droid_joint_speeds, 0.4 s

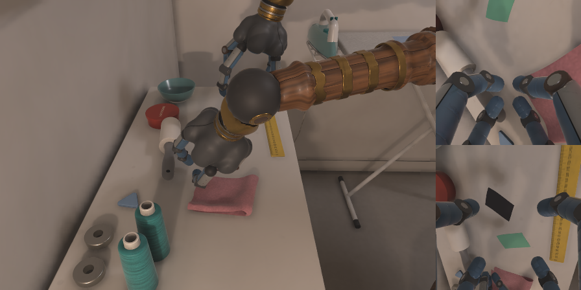R joints 40 81 -79 81 68 -85 -96, 882 -273 126, 31 0 -95, -67 71 -22, 109, tips 0 -65 179, 64 0 179, 0 64 179, -65 0 179. L joints -37 80 90 51 -47 -70 -25, 976 -60 45, 38 -46 -81, -92 -6 -39, 25, tips 0 22 179, 22 0 179, 0 -22 179, -22 0 179. Torso joints 286. Camera 888 519 504, 7 -81 -58, -100 -6 -3

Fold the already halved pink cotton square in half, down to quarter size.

[0.00, 0.00, 0.00, 0.00, 0.00, 0.00, 0.00, 0.44, 0.000, 0.000, 0.000, 0.000, 0.000, 0.000, 0.000, 0.000, 0.000, 0.000, 0.000, 0.000, 0.01, -0.03, 0.07, -0.02, 0.02, 0.08, -0.07, 0.87, 0.000, 0.000, 0.000, 0.000, 0.000, 0.000, 0.000, 0.000, 0.000, 0.000, 0.000, 0.000, 0.002]
